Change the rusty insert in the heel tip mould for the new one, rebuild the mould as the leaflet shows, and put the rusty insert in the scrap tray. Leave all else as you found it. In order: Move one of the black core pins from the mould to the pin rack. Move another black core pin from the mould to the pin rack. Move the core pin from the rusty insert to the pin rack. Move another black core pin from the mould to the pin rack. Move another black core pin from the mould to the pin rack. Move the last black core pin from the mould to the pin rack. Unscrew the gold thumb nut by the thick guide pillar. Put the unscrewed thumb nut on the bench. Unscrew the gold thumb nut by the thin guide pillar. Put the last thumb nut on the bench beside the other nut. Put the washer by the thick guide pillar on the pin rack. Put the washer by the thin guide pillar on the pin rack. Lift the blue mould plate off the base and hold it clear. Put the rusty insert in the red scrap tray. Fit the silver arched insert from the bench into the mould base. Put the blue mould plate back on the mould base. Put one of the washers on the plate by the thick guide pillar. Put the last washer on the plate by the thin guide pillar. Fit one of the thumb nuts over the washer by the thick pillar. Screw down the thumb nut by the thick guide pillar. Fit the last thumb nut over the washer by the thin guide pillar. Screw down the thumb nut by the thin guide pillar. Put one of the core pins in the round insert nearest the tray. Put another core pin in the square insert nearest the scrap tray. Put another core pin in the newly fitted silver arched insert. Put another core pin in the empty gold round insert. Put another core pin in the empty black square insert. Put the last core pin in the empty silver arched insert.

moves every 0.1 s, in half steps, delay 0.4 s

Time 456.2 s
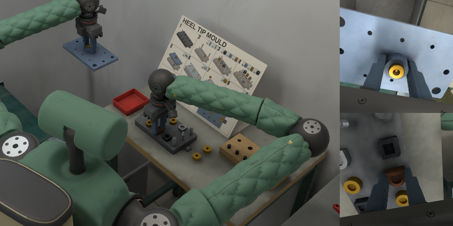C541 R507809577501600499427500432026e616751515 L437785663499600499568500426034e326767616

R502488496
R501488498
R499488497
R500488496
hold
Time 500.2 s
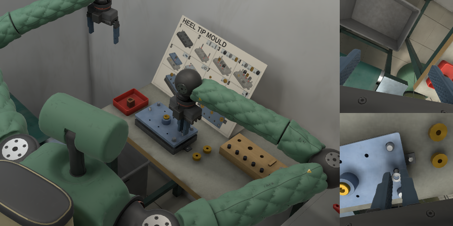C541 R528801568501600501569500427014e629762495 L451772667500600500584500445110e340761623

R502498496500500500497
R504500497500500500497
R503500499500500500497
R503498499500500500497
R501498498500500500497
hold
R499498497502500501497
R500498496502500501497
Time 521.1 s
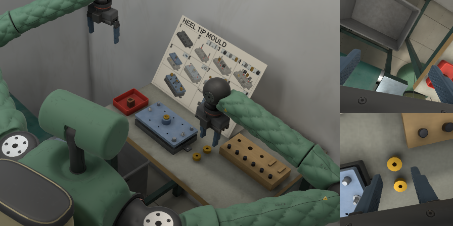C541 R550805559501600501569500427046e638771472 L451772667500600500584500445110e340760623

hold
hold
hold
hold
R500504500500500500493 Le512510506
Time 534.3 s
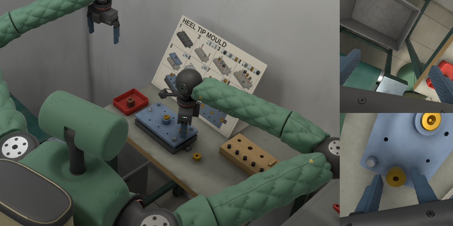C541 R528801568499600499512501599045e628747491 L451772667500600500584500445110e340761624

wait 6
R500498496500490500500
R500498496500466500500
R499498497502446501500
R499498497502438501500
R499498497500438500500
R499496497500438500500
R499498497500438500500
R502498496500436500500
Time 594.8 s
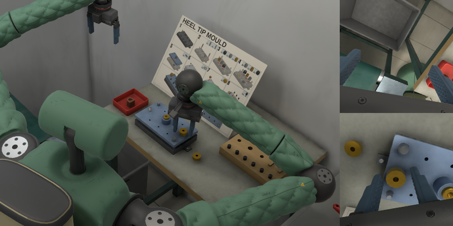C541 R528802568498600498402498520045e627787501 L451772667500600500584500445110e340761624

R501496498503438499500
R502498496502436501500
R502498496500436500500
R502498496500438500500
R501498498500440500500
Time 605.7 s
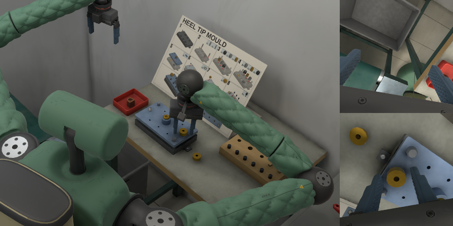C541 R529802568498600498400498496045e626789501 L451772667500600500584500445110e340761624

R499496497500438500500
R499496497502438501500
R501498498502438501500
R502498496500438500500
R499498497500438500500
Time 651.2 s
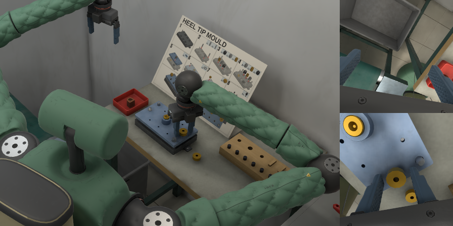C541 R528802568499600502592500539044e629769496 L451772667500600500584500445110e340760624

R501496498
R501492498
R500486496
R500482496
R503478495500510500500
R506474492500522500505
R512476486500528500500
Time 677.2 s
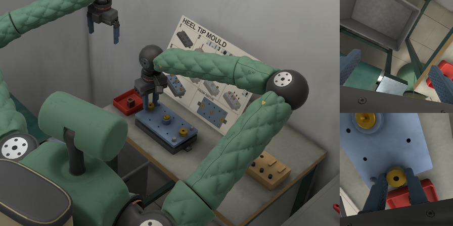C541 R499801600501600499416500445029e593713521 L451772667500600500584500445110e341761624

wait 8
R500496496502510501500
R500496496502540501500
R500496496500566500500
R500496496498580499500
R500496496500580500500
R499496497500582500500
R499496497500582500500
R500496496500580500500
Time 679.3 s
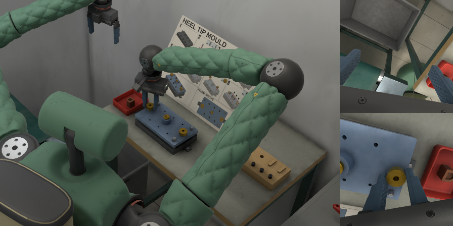C541 R499801599500600499409500542029e586701518 L451772667500600500584500445110e341761624

R502496496500582500500
R502496496500582500500
R500496496500580500500
R499496497500582500500
R499496497500582500500
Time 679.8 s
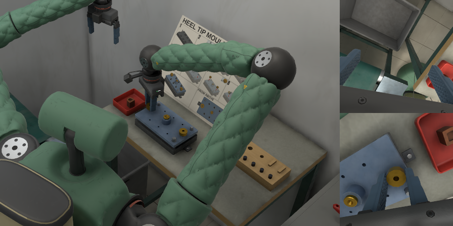C541 R499801599499600499469500595029e575688515 L451772667500600500584500445110e341761624

R499496497500576500500
R501496498500556500500
R501496498500536500500
R501496498500530500500
R502496496500530500500
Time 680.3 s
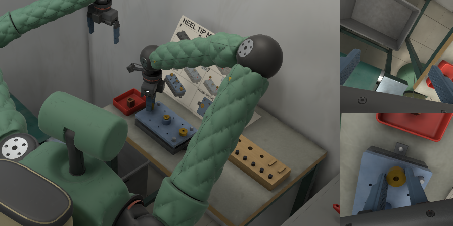C541 R499801599498600500542501591029e562677512 L451772667500600500584500445110e341761624

R500496496500530500500
R500496496498528499500
R500496496500528500500
R502496496500526500500
R502496496501516498500
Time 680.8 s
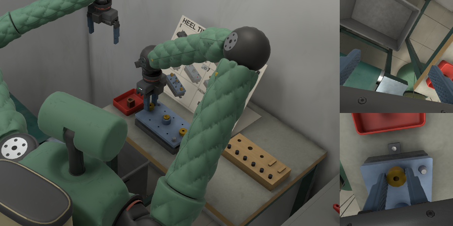C541 R498801599498600501570501571029e555673510 L451772667500600500584500445110e341761624

hold
hold
R502496496500500500500
hold
R499496497500500500516
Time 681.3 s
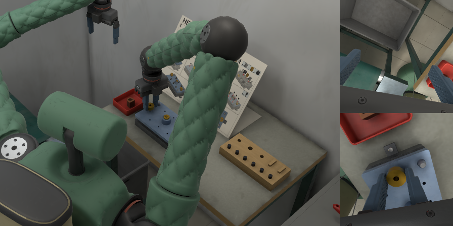C541 R498801599499600501583500555029e540666508 L451772667500600500584500445110e341761624

hold
hold
hold
R502498496
hold
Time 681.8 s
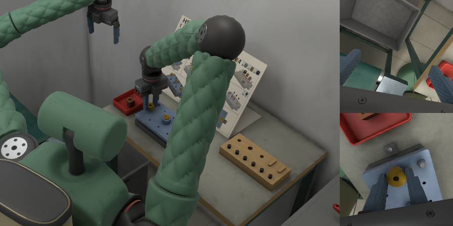C541 R498801599499600501583501555029e540665508 L451772667500600500584500445110e341761624

hold
hold
hold
hold
hold
hold
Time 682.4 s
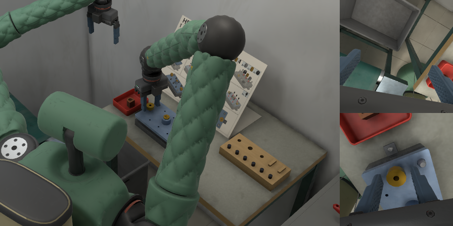C541 R498801599499600501583501555045e540665508 L451772667500600500584500445110e341761624

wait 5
R499498497500486500500
R499498497500462500500
R501498498502444501500
R501498498502438501500
R501496498500436500500
R498496499500436500500
R501498498500438500500
R500498496500438500500
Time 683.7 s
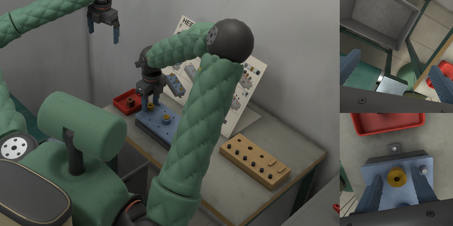C541 R498801599498600501563501577045e546668509 L451772667500600500584500445110e341761624

R500498496500438500500
R499498497500436500500
R501498498500438500500
R501496498500438500500
R502496496502438501500
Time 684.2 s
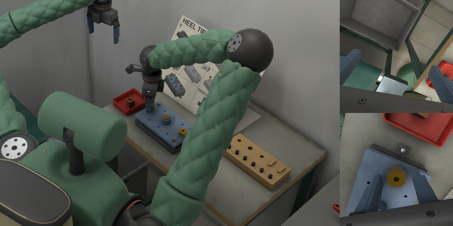C541 R498801599498600499504501600045e562678512 L451772667500600500584500445110e341761624

R500498496502438501500
R499498497500438500500
R501498498500438500500
R499498497500438500500
R500498496500438500500
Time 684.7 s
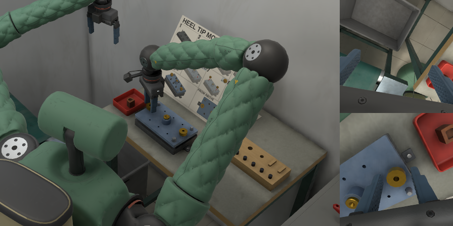C541 R499801599499600499449500586045e574687514 L451772667500600500584500445110e341761624

R502498496500438500500
R502496496500438500500
R501498498500438500500
R501498498500438500500
R499498497500438500500
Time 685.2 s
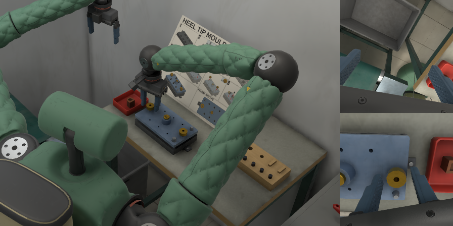C541 R499801599500600498412501548045e581695517 L451772667500600500584500445110e341761624

R499498497502438501500
R499496497502436501500
R502498496500436500500
R502498496500438500500
R499498497500452500500
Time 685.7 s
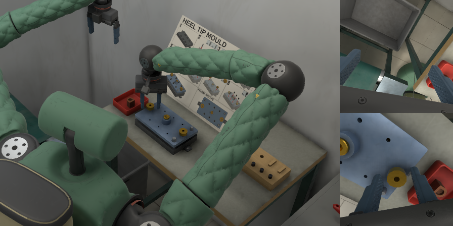C541 R499801599501600498401501487045e589706520 L451772667500600500584500445110e341761624

R499496497500476500500
hold
hold
hold
R501498498
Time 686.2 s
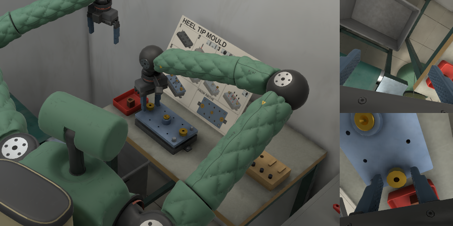C541 R499801599501600499416501445045e593713521 L451772667500600500584500445110e341761624

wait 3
R499496497500500500496
hold
hold
R501498498500500500496
hold
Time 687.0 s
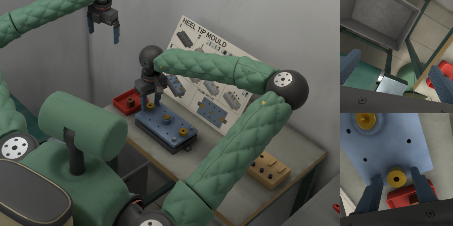C541 R499801599501600499417501445045e593713521 L451772667500600500584500445110e341761624

R499498497500500500496
hold
R500496496500500500496
R502496496
R502496496500500500496
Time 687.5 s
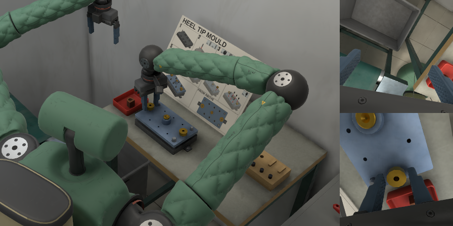C541 R499801600501600499417500445033e593713522 L451772667500600500584500445110e341761624

hold
R500496496502500501496
hold
R499496497500500500505
hold
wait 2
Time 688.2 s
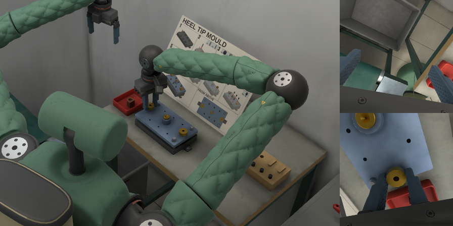C541 R499801600501600499417501445029e593713521 L451772667500600500584500445110e341761624

hold
hold
hold
hold
R501496498
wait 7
R501496498500518500500
R502496496500550500500
R502496496500572500500
R500496496500580500500
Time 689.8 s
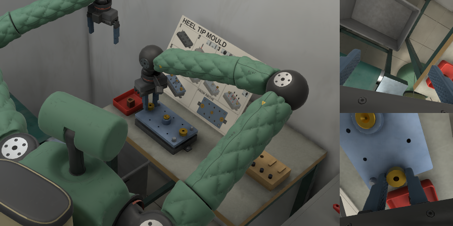C541 R499801600501600499417500445029e593713522 L451772667500600500584500445110e341761624

R500496496500582500500
R500496496500582500500
R500496496500582500500
R502496496500580500500
R502496496500580500500
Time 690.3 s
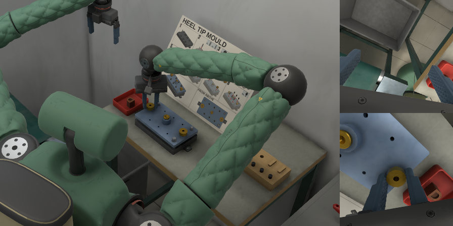C541 R499801599500600498400500494029e590708520 L451772667500600500584500445110e341761624

R502496496500582500500
R499496497500580500500
R499496497500580500500
R499496497500582500500
R499496497500580500500
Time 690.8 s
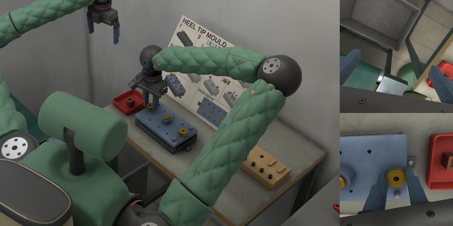C541 R499801599499600499423500564029e584699518 L451772667500600500584500445110e341761624

R499496497500582500500
R499496497500582500500
R499496497498580499500
R500496496498580499500
R502496496500570500500
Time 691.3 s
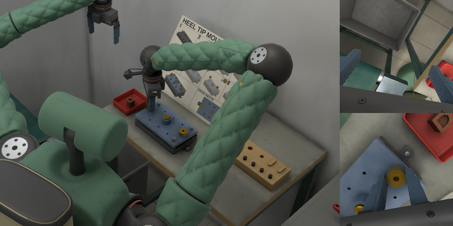C541 R499801599498600500495500600029e573686514 L451772667500600500584500445110e341761624

R502496496500550500500
R502496496500534500500
R499496497500530500500
R499496497500530500500
R499496497501528498500
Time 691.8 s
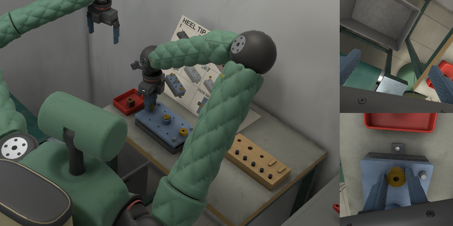C541 R498801599498600500556501583029e560676511 L451772667500600500584500445110e341761624

R500496496500528500500
R500496496500530500500
R502496496501526498500
hold
hold
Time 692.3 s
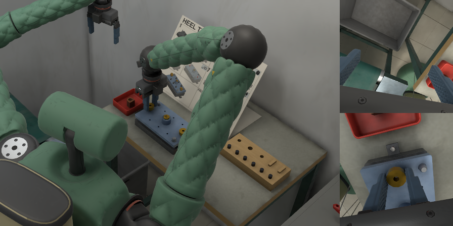C541 R498801599498600501575501567029e555673510 L451772667500600500584500445110e341761624

R502496496500500500500
hold
R502498496500500500516
hold
hold
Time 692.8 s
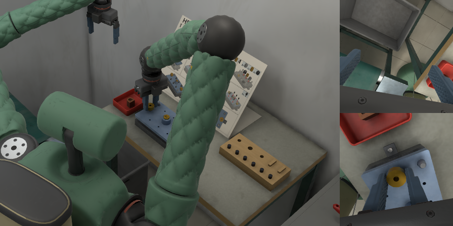C541 R498802599499600501583500555029e540665508 L451772667500600500584500445110e341761624

hold
hold
R499496497
hold
hold
hold
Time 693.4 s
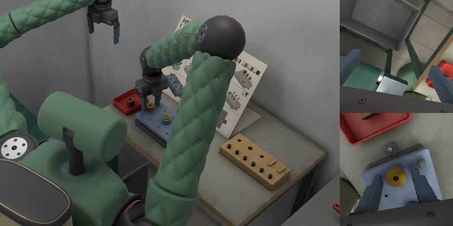C541 R498802599499600501583500555045e540666508 L451772667500600500584500445110e341761624

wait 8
R501498498500490500500
R501498498500466500500
R501498498500446500500
R501498498502438501500
R499496497502438501500
R499498497500438500500
R499496497500438500500
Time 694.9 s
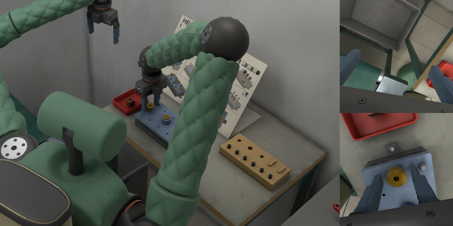C541 R498801599499600501573500568045e543667508 L451772667500600500584500445110e341761624

R499498497500438500500
R500498496500436500500
R500498496500438500500
R499496497500438500500
R499498497500438500500
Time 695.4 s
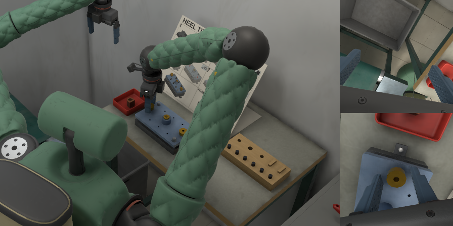C541 R498801599498600500518500598045e560676511 L451772667500600500584500445110e341761624

R501498498500438500500
R502498496500438500500
R501498498502440501500
R499498497502438501500
R499496497500436500500
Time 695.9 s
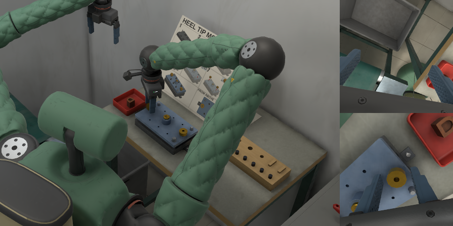C541 R499801599499600499466501594045e569683513 L451772667500600500584500445110e341761624

R502498496500436500500
R502498496500438500500
R499498497500438500500
R499498497500440500500
R499496497500438500500
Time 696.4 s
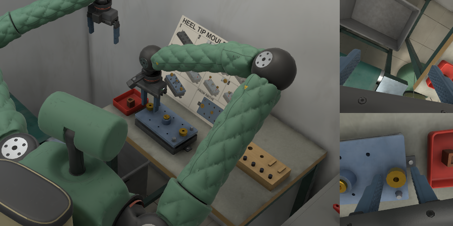C541 R499802599499600498417500555045e581695517 L451772667500600500584500445110e341761624

R501496498500438500500
R501498498500438500500
R499498497500438500500
R502498496500438500500
R502496496500436500500
